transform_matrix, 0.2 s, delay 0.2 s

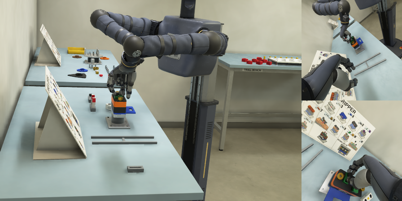R 439 8 1010, 0 0 -100, 87 -49 0, 11, tips 14 33 124, 24 58 126, 6 59 126, -10 42 56, -22 41 52. L 582 291 1088, 0 0 -100, 34 94 0, 26, tips 14 -26 124, 24 -67 125, 6 -67 125, -10 -40 66, -22 -39 60. Base. Camera 1465 1550 1490, -60 -76 -27, -79 60 8
right matrix: 0.490 0.872 0.003 0.439 0.872 -0.490 0.005 0.008 0.005 0.000 -1.000 1.010; gripper: 0.011; thumb: 0.014 0.033 0.124; index: 0.024 0.058 0.126; middle: 0.006 0.059 0.126; ring: -0.010 0.042 0.056; little: -0.022 0.041 0.052
left matrix: -0.939 0.343 0.003 0.582 0.343 0.939 -0.002 0.291 -0.003 -0.001 -1.000 1.088; gripper: 0.026; thumb: 0.014 -0.026 0.124; index: 0.024 -0.067 0.125; middle: 0.006 -0.067 0.125; ring: -0.010 -0.040 0.066; little: -0.022 -0.039 0.060
base: 0.000 0.000 0.000

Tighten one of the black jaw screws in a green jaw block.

right matrix: 0.389 0.921 0.002 0.441 0.921 -0.389 0.005 0.008 0.005 0.000 -1.000 1.014; gripper: 0.022; thumb: 0.015 0.028 0.124; index: 0.024 0.065 0.126; middle: 0.006 0.065 0.126; ring: -0.010 0.041 0.058; little: -0.022 0.041 0.054
left matrix: -0.939 0.343 0.003 0.582 0.343 0.939 -0.001 0.291 -0.003 0.000 -1.000 1.088; little: -0.021 -0.039 0.060
